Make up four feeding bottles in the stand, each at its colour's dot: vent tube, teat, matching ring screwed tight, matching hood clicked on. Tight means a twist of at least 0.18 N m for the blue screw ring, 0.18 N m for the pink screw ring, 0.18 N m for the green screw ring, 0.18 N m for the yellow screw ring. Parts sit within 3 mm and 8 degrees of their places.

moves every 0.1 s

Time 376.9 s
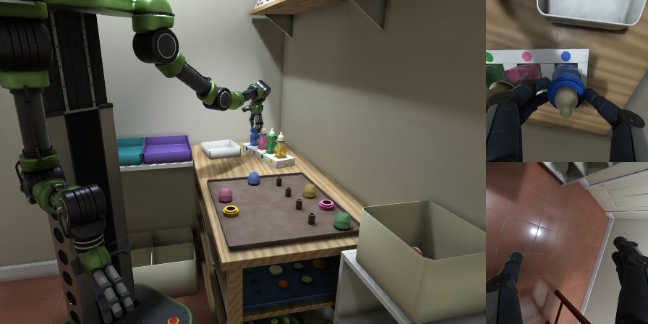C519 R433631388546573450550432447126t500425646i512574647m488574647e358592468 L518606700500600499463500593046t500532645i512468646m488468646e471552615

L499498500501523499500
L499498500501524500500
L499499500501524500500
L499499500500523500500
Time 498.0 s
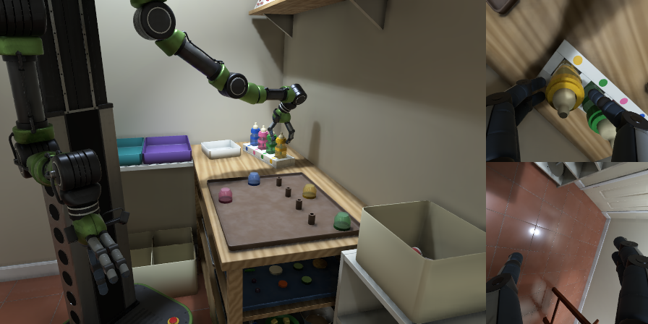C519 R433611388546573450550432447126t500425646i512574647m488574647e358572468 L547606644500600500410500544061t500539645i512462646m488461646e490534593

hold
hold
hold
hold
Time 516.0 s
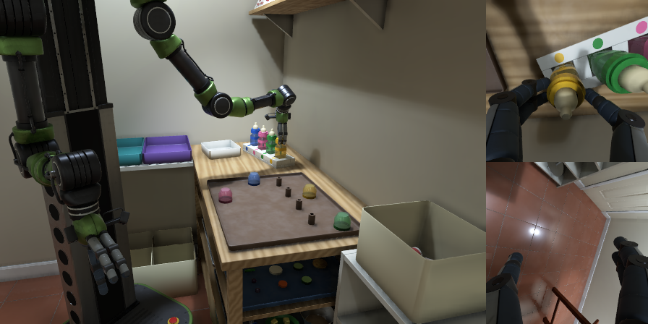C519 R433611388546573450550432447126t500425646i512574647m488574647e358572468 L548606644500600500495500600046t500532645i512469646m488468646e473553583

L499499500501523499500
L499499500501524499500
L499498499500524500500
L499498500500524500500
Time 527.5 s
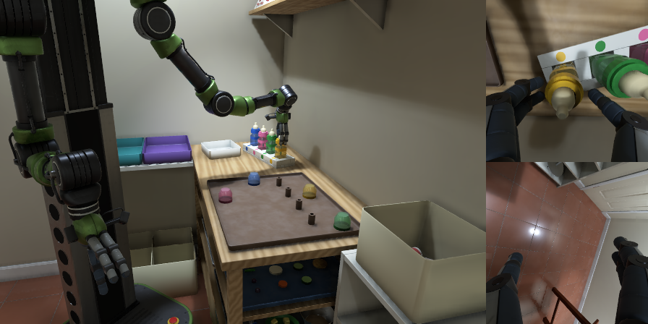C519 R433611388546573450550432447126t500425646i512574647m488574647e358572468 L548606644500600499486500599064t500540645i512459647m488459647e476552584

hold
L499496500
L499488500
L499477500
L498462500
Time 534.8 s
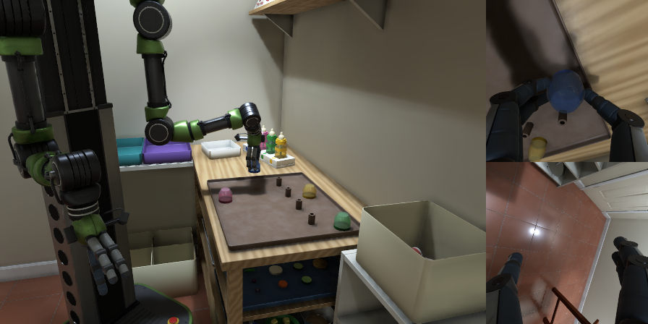C519 R433611388546573450550432446126t500425646i512574647m488574647e358572468 L513616581501600500532500595044t500530645i512469647m488470647e423573554

L496469551500484501500
L497472557500483501500
L497475559501482501500
L497477559501483500500
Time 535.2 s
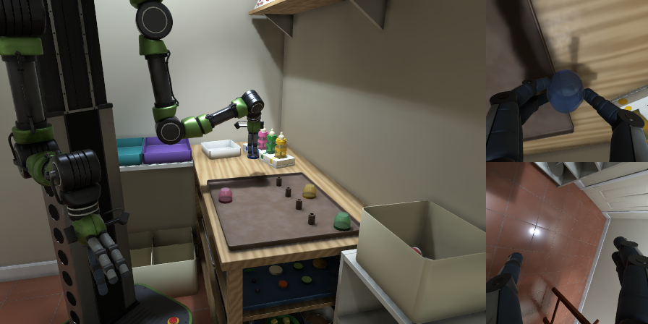C519 R433611388546573450550432446126t500425646i512574647m488574647e358572468 L513607598500600500513500599044t500530645i512469647m488470647e431573556

L497476558501483500500
L498474559501484500500
L498474559501485500500
L498476560501486500500
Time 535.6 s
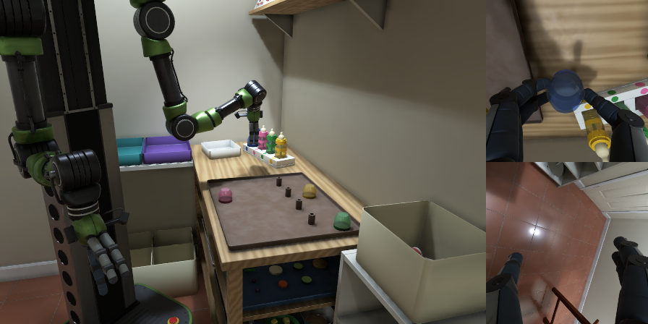C519 R433611388546573450550432446126t500425646i512574647m488574647e358572468 L512599618500600500495500600044t500530645i512469647m488470647e441571563

L497476559500487500500
L496476559500487500500
L496475559500487500500
L497475559501488500500
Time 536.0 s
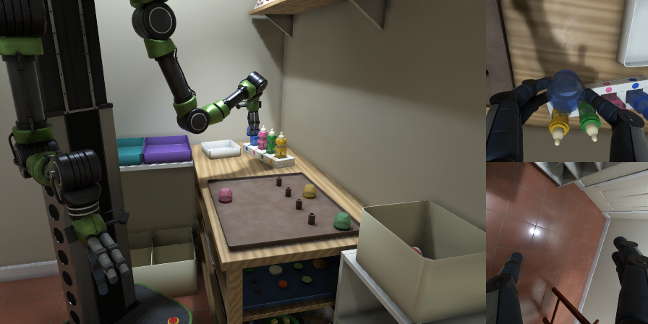C519 R433611388546573450550432447126t500425646i512574647m488574647e358572468 L512591638500600499479501598044t500530645i512469647m488470647e451567574

L499477560501489500500
L500480560501489500500
L501483561501490500500
L502486561501490500500
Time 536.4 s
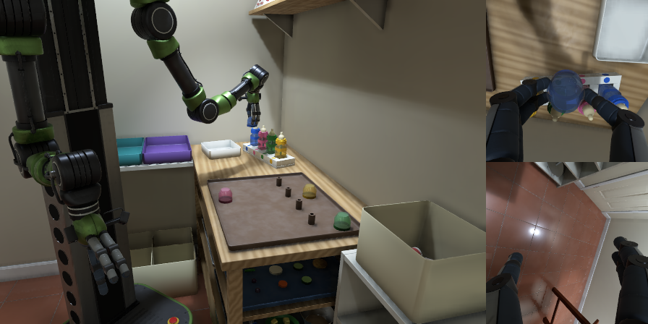C519 R433611388546573450550432447126t500425646i512574647m488574647e358572468 L513584661500600500466500594044t500530645i512469647m488470647e459560587

L504489562501491500500
L506491562501491500500
L508494562501492500500
L508496561501493500500
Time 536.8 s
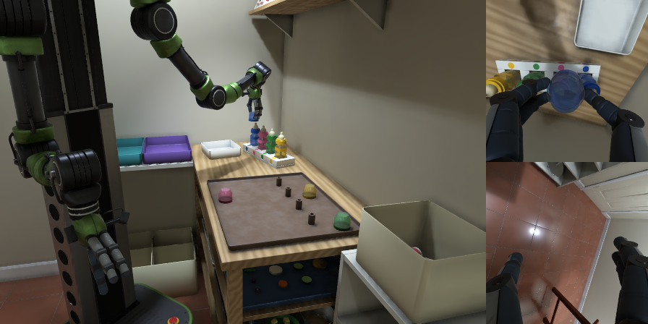C519 R433611388546573450550432447126t500425646i512574647m488574647e358572468 L516582682499600500456500590044t500530645i512469647m488470647e467548601

L508499561501493499500
L508504557501494499500
L505516541
L502528522
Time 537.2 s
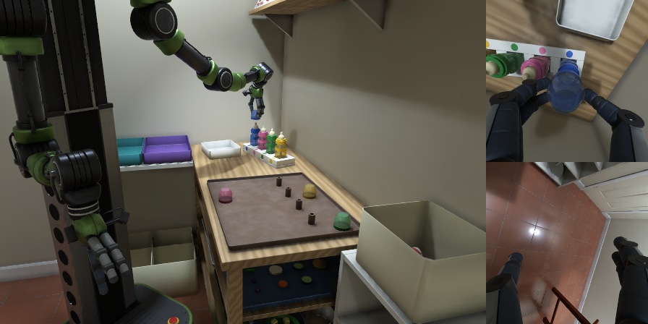C519 R433611388546573450550432447126t500425646i512574647m488574647e358572468 L518584698499600500451500587044t500530645i512469647m488470647e473531615

L500532507
L500527501
L500517499
hold
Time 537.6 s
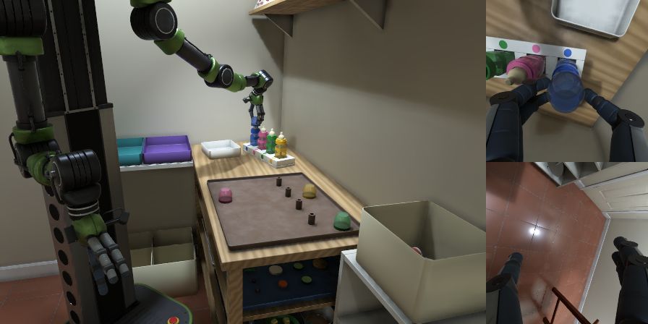C519 R433611388546573450550432446126t500425646i512574647m488574647e358572468 L519593700500600500451500587044t500530645i512469647m488470647e474528617

hold
L498500499
hold
hold
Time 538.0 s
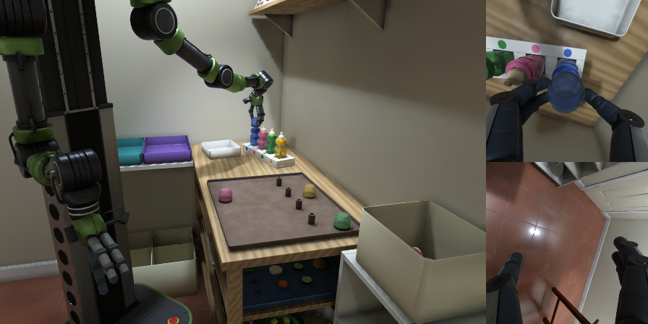C519 R433611388546573450550432447126t500425646i512574647m488574647e358572468 L519594700500600501451499587044t500530645i512469647m488470647e474528617

L498499499
L498501499500499499500
L498502499
L498503499
L498503499499500499500
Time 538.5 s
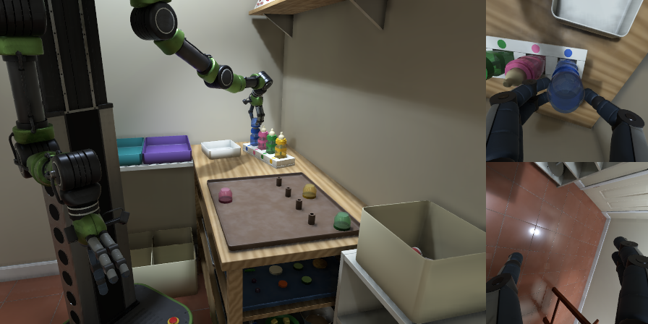C519 R433611388546573450550432447126t500425646i512574647m488574647e358572468 L519595700501600500450500587044t500530645i512469647m488470647e474529617

L498504499
L498504499499500498500
L498504499
L498503499500500499500
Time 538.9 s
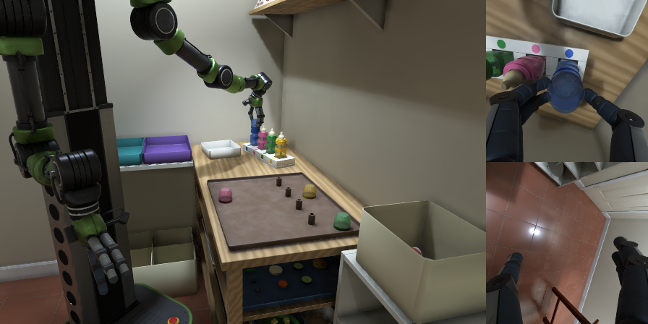C519 R433611388546573450550432447126t500425646i512574647m488574647e358572468 L518597700502600499450502587044t500530645i512469647m488470647e473529617

L498502499
hold
hold
L499500499
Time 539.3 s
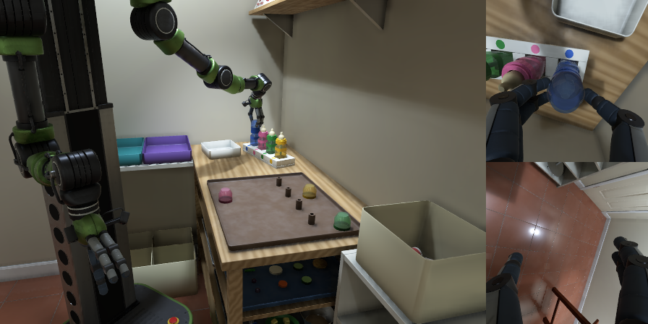C519 R433611388546573450550432447126t500425646i512574647m488574647e358572468 L518597699502600499450502587044t500530645i512469647m488470647e473529617

hold
L499501499
hold
L498501500
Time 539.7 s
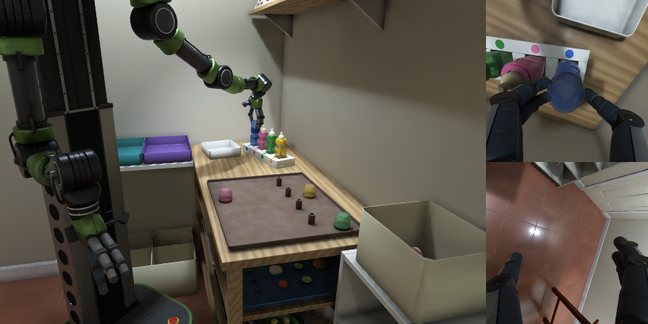C519 R433611388546573450550432447126t500425646i512574647m488574647e358572468 L518598699502600499450501587044t500530645i512469647m488470647e473529617

hold
L498501500
L498501499
L498501499
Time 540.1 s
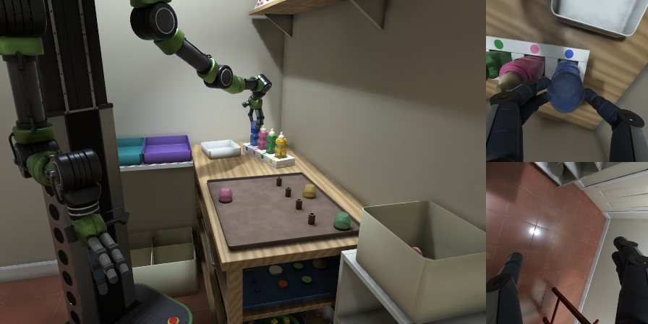C519 R433611388546573450550432447126t500425646i512574647m488574647e358572468 L518599700502600500450501587044t500530645i512469647m488470647e473529617

hold
L499501499
hold
L499501499t500486497m500512496
L499502500
